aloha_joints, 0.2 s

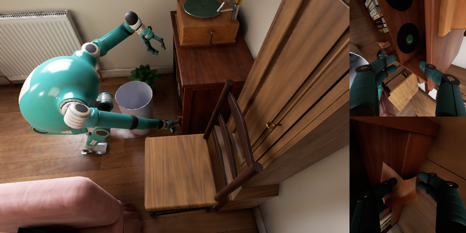R joints 99 9 -121 22 -2 -14 -54, 714 11 84, 66 27 -70, -65 -26 -71, 43, tips 0 -31 146, 12 29 146, -12 29 146. L joints 116 77 -20 121 -100 103 44, 611 194 730, 61 -21 -76, 71 -27 65, 48, tips 0 33 145, 12 -32 146, -12 -31 146. Torso joints 8. Camera 601 -812 1502, 6 55 -84, 100 -10 0
[2.026, 1.335, -0.348, 2.118, -1.743, 1.793, 0.776, 0.38, 0.000, 0.033, 0.145, 0.012, -0.032, 0.146, -0.012, -0.031, 0.146, 1.733, 0.164, -2.104, 0.386, -0.036, -0.243, -0.951, 0.34, 0.000, -0.031, 0.146, 0.012, 0.029, 0.146, -0.012, 0.029, 0.146, 0.008]

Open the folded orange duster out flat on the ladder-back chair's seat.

[2.025, 1.336, -0.348, 2.118, -1.743, 1.793, 0.776, 0.38, 0.000, 0.033, 0.145, 0.012, -0.033, 0.146, -0.012, -0.032, 0.146, 1.713, 0.138, -2.099, 0.321, -0.052, -0.214, -0.942, 0.34, 0.000, -0.031, 0.145, 0.012, 0.030, 0.146, -0.012, 0.030, 0.146, 0.008]
